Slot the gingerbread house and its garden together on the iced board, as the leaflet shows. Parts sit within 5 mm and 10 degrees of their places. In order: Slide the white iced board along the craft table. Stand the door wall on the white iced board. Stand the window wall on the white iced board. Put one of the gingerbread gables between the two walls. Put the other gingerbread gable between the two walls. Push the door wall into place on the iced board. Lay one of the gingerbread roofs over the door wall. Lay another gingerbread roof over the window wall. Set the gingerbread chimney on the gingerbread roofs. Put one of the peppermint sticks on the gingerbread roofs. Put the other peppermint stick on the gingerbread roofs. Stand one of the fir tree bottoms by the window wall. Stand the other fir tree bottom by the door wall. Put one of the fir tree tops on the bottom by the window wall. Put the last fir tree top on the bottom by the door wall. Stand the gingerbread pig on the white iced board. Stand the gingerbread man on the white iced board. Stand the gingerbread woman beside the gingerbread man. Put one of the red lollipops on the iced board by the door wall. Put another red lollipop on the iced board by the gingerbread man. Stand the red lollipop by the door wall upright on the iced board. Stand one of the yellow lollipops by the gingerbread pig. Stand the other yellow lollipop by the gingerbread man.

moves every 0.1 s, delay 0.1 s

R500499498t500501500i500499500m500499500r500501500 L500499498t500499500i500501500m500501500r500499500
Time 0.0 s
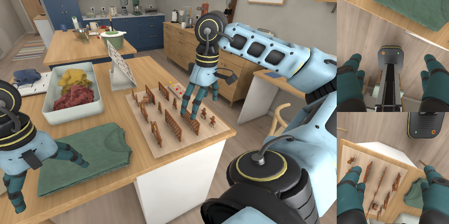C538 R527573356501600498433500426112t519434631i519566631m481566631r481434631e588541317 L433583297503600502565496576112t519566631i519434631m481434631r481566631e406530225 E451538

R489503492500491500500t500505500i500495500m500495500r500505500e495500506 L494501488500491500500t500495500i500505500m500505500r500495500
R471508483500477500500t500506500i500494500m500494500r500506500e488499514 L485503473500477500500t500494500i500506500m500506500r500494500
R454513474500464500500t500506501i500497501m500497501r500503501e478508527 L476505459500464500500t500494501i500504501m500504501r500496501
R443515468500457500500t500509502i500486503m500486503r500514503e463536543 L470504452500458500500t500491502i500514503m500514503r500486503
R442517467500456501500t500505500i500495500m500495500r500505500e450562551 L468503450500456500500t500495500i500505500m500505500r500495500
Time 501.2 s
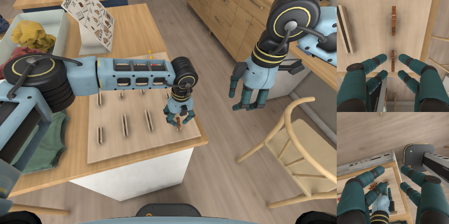C555 R550585322502600499499499400029t519477631i519522631m481522631r481478631e612549280 L510625330504600500596496528020t519518631i519482631m481482631r481518631e438555305 E500555

L500509499t500495500m500505500r500495500
Lt500495500i500505500m500505500r500495500
Lt500495500i500505500m500505500r500495500
Lt500495500m500505500r500495500
Lt500495500i500505500m500505500r500495500
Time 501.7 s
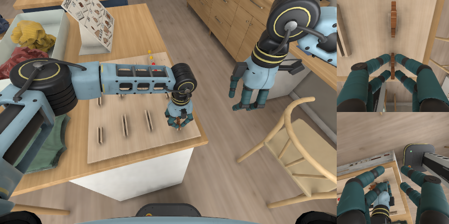C555 R550585322502600499499499400029t519477631i519522631m481522631r481478631e612549280 L510629330504600500596496528005t519510631i519488631m481489631r481511631e439557305 E500555

Lt500499500i500501500m500501500r500499500
Lt500496498i500508497m500508497r500493497
Lt500491495i500515493m500515492r500486493
L499498499t500488493i500519489m500520489r500481489
L499489500i500518490
L499477500r500482491
L498464499t500489495i500517492m500518491
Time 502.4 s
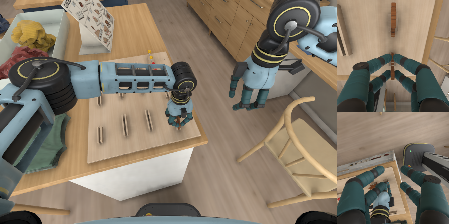C555 R550585322502600499499499400029t519477631i519522631m481522631r481478631e612549279 L510627330504600501596496528000t519508630i519491630m481492631r481508630e439557305 E500555

L494456498500498500500
L481455496500489500500
R496501501500502500500 L465457493499479500500
R482510510500515500500 L451462491499470500500
R466520522500529500500 L442465490499465500500
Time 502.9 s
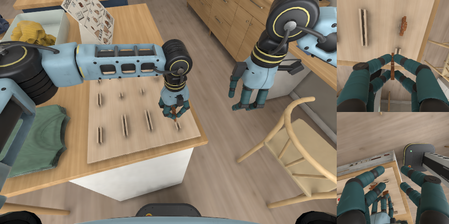C555 R549585323502600499497499400029t519477631i519522631m481522631r481478631e611549280 L503609329505600502591495541000t519508630i519491630m481492631r481508631e431549305 E500555

R453528530500539499500 L439468489499462500500
R448531532501544499500 L438468488499462501500
R447532532501545500500 L439468488499462501500e449483474
R447533531502546500500 L439468487499462501500
R448533531502545500500 L438469487499462501500
